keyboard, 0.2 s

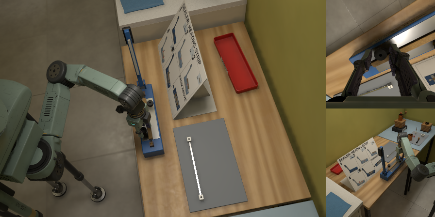R -229 1261 637, 0 100 -1, 35 0 94, 38. Base. Camera 1351, -10 86 50, 99 12 0

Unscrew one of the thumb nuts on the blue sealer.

> d1 x38
